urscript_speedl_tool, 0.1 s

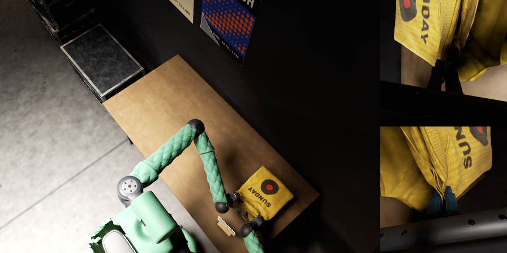R 394 2082 362, 54 70 47, 53 -71 46, 8. L 254 2083 510, 54 70 47, -53 72 -46, 9. Base. Camera 2184, -3 90 44, 100 3 0

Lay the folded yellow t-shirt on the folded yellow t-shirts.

speedl(in_tool([0.003, -0.025, 0.022, -0.04, 0.01, 0.00]), a=5) # right
rq_move(241) # right
speedl(in_tool([0.003, 0.028, 0.019, 0.04, -0.01, 0.00]), a=5) # left
rq_move(243) # left
set_base([0.000, 0.000, 0.00])
